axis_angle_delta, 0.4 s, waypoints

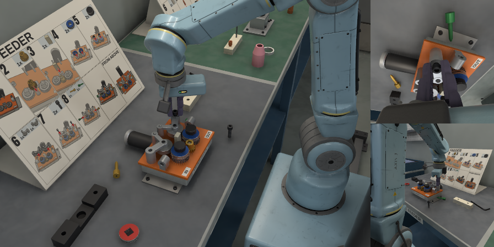R 412 116 87, 0 0 -100, -87 -50 0, 12. Camera 63 773 698, 33 -68 -66, -91 -41 -3

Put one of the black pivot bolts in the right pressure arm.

position: 0.0 -0.4 -0.2; rotation: 0.00 0.01 -1.00 46.5; gripper: 0.0
